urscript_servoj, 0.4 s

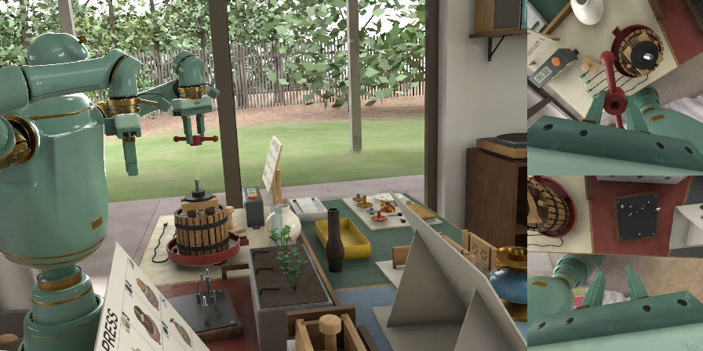R joints 138 58 -112 112 152 -116 60, 420 -286 1134, -1 -1 -100, 49 -87 0, 36. L joints 113 29 -82 101 153 -129 86, 445 107 1136, -1 1 -100, -57 -82 -1, 33. Torso joints 318. Base. Camera 882 -1257 1332, -17 96 -22, 99 16 -7
servoj([2.4022, 1.0093, -1.9520, 1.9601, 2.6613, -2.0287, 1.0559]) # right
rq_move(172) # right
servoj([1.9689, 0.5048, -1.4296, 1.7626, 2.6648, -2.2530, 1.5049]) # left
rq_move(179) # left
set_torso([0.318])
set_base([0.000, 0.000, 0.0000])

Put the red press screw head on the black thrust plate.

servoj([2.4014, 1.0093, -1.9517, 1.9602, 2.6611, -2.0277, 1.0555]) # right
servoj([1.9399, 0.2440, -1.4398, 1.5325, 2.5723, -2.2063, 1.4949]) # left
rq_move(255) # left
